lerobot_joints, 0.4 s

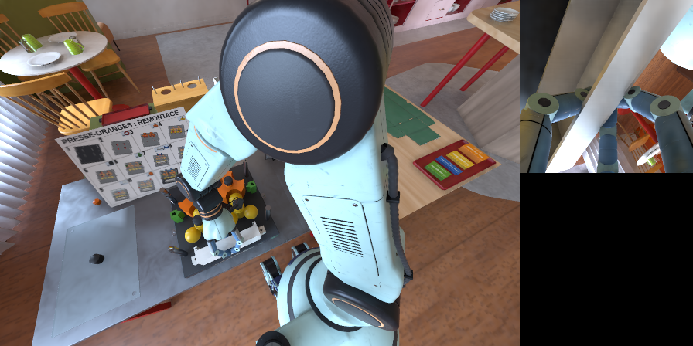R joints -39 19 126 15 55 -153, 153 234 916, -52 -4 -85, -86 0 52, 6, tips 0 -13 145, 8 7 144, -7 7 144. Torso joints 255. Base. Camera 38 183 1489, 49 -21 -85, -38 -92 0
{"j1.pos": -38.6, "j2.pos": 19.3, "j3.pos": 125.6, "j4.pos": 14.7, "j5.pos": 55.1, "j6.pos": -152.6, "grip.pos": 4, "thumb_x.pos": 0.0, "thumb_y.pos": -12.8, "thumb_z.pos": 145.2, "index_x.pos": 7.7, "index_y.pos": 6.8, "index_z.pos": 143.9, "middle_x.pos": -6.9, "middle_y.pos": 6.5, "middle_z.pos": 144.0, "t1.pos": 255.0, "forward.pos": 0.0, "left.pos": 0.0, "turn_left.pos": 0.0}

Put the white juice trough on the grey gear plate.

{"j1.pos": -38.5, "j2.pos": 20.3, "j3.pos": 125.6, "j4.pos": 14.8, "j5.pos": 54.0, "j6.pos": -152.9, "grip.pos": 0, "thumb_x.pos": 0.0, "thumb_y.pos": -7.1, "thumb_z.pos": 142.0, "index_x.pos": 3.7, "index_y.pos": 2.7, "index_z.pos": 140.7, "middle_x.pos": -2.9, "middle_y.pos": 1.3, "middle_z.pos": 140.9, "t1.pos": 255.0, "forward.pos": 0.1, "left.pos": 0.2, "turn_left.pos": 0.0}
